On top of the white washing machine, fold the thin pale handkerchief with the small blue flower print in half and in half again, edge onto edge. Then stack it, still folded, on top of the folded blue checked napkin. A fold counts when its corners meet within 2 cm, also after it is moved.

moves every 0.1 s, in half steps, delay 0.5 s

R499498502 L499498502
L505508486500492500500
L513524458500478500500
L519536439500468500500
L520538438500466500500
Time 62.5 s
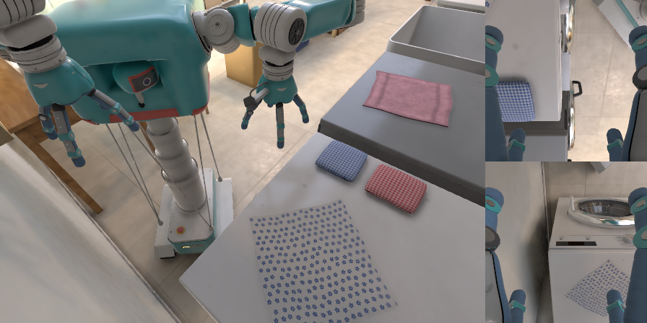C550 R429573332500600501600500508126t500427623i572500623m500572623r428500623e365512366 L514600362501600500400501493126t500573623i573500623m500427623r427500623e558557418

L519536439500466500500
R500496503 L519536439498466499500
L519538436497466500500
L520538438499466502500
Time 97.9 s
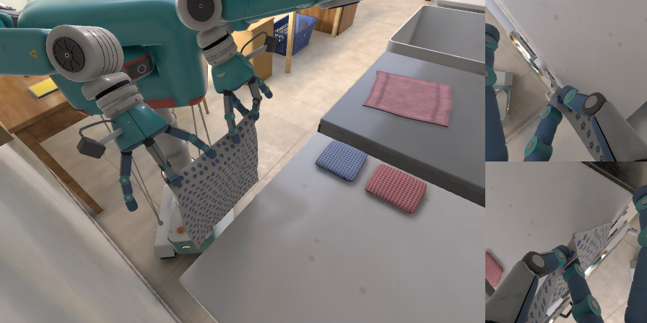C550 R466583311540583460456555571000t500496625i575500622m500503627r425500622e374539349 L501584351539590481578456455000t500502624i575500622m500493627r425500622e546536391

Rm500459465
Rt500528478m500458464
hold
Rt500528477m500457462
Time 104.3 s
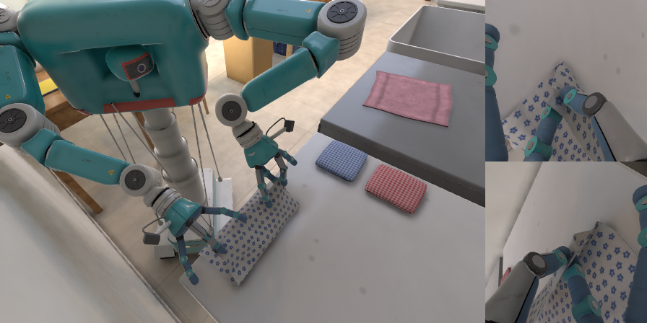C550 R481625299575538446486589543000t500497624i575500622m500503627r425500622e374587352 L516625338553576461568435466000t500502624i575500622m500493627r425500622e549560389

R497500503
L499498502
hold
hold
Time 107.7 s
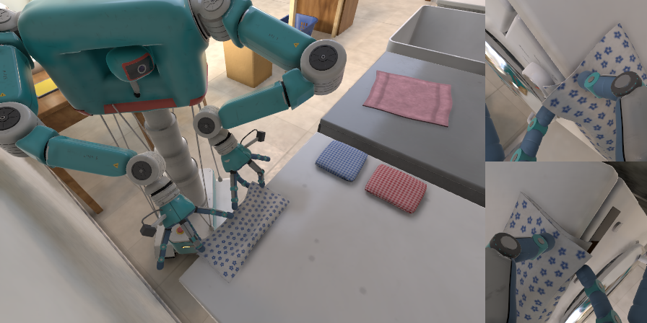C550 R466642308547571447467570564032t500477623i596500608m500523623r404500608e372585350 L499643348550579464571439465033t500523623i597500608m500477623r404500609e540575379

R486478509513504509500 L479486511508502507500
R493458502512498511500 L482472503509504511500
R504428493508492507500 L487450491514504515500
R512404486505488504500 L491436474518504519500e519440509
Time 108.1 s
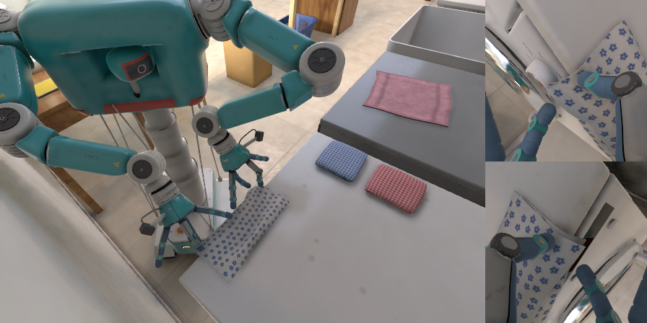C550 R465643309544572446468568566032t500478623i596500608m500523623r404500608e372585350 L498643350550579464571439465033t500523623i597500608m500477623r404500609e540577379

R514394481503488500500 L497438452520508523500e519436514
R516392479501490498500 L504448435520510526500e515446516
R513394482501490498500 L509466423520510526500
R509392484501490498500 L510484416520510526500
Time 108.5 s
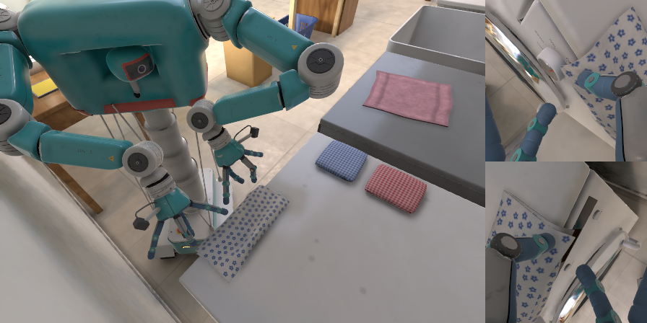C550 R462639311537579452467560573032t500478623i596500608m500523623r404500608e371581348 L494640352545583467573445461033t500523623i596500608m500477623r404500609e539575378

R505394486503490497500 L509502420520512523500
R504394490503490497500 L510514429518514522500
R500496503500500500500 L499498502500500500500
hold
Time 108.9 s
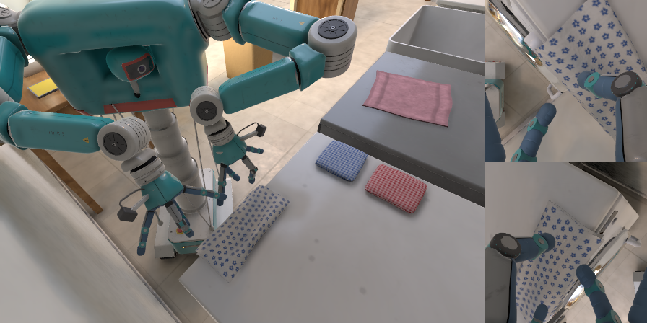C550 R465617307540581457460558571032t500478623i596500608m500523623r404500608e372568346 L493629342529593478578464450033t500523623i596500608m500477623r404500609e543563381

R499520507
L502496501
hold
hold
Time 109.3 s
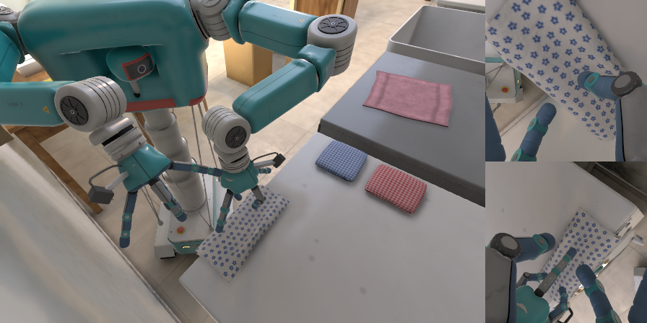C550 R466597304544581461456557569032t500478623i596500608m500523623r404500608e373557346 L495628327513599491578484440033t500523623i596500608m500477623r404500609e541563378

Rt500497501i499500501m500503501r501500501
Rt500484505i493500506m500516505r507500506
Rt500470504i485500511m500534504r515500511 L502498501
Rt500458500i480500513m500542500r520500513
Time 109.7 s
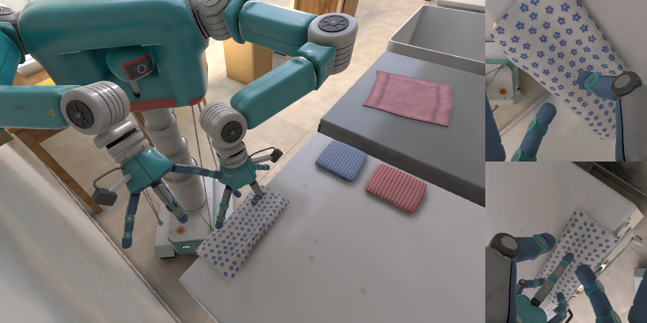C550 R466599304544581461456557569032t500478623i596500608m500523623r404500608e373559346 L494628328515598489579481442032t500523623i596500608m500477623r404500609e542562379

Rt500467497i483500510m500535496r517500510
Rt500479495i489500505r511500505
Rt500491497m500509497
Rt500496498
